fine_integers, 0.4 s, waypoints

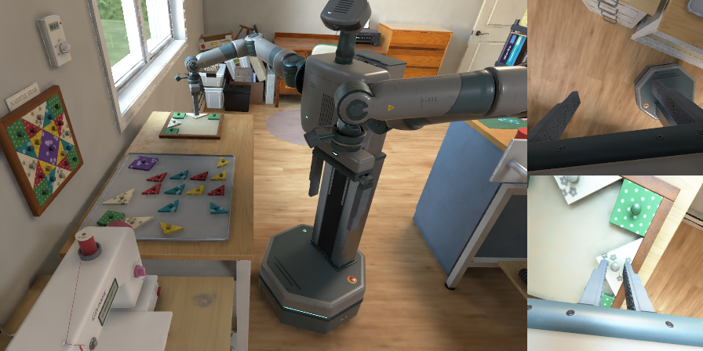R 338 -763 880, -1 0 -100, -27 -96 0, 28. L 440 433 1119, 0 0 -100, 0 -100 0, 128. Base. Camera 897 840 1594, -45 -70 -56, -86 51 5
33781,-76284,88026,31088,-4226,-77,2832,43997,43350,111860,-31415,-15,26,12800,0,0,0

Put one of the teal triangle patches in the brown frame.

35245,-73582,91438,31006,-4847,-69,2832,43974,43374,111860,-31423,-15,10,12800,0,0,-1
